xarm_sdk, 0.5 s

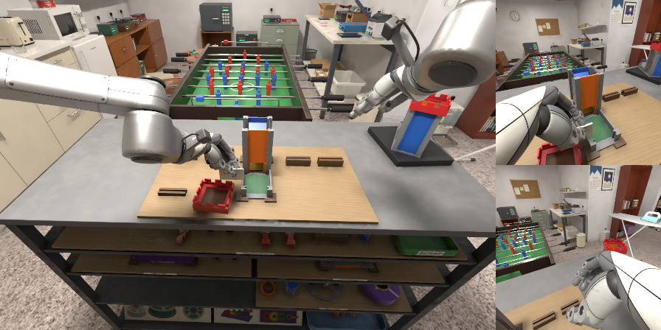R 632 -249 248, 38 43 -82, 73 -69 -3, 38, tips 14 24 134, 26 78 135, 7 78 135, -11 43 72. L 586 41 105, 0 -53 -85, -100 7 -5, 0, tips 18 -46 133, 25 -62 133, 7 -60 132, -11 -43 71. Camera 141 0 484, 78 0 -63, 0 -100 0
right.set_servo_cartesian([632.2, -249.0, 248.4, -178.2, -35.1, 45.5])
right.set_gripper_position(312)
right.move_thumb(14.1, 23.7, 134.3)
right.move_index(25.7, 77.7, 135.3)
right.move_middle(6.7, 78.1, 134.9)
right.move_ring(-10.9, 43.4, 71.8)
left.set_servo_cartesian([585.9, 41.2, 105.2, -176.8, -31.6, -95.8])
left.set_gripper_position(0)
left.move_thumb(17.9, -46.4, 133.3)
left.move_index(25.3, -61.6, 133.5)
left.move_middle(6.5, -60.5, 131.9)
left.move_ring(-10.9, -43.5, 71.2)

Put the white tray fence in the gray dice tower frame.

right.set_servo_cartesian([632.3, -249.8, 248.0, -178.1, -35.1, 45.6])
right.set_gripper_position(313)
right.move_thumb(14.5, 24.5, 134.3)
right.move_index(25.2, 78.3, 135.4)
right.move_middle(6.7, 78.7, 135.0)
right.move_ring(-10.9, 43.4, 71.9)
left.set_servo_cartesian([581.3, -25.7, 88.9, -175.9, -31.6, -97.1])
left.move_thumb(22.7, -67.4, 123.7)
left.move_index(23.1, -52.0, 129.7)
left.move_middle(5.9, -51.4, 127.2)
left.move_ring(-10.9, -43.5, 71.3)
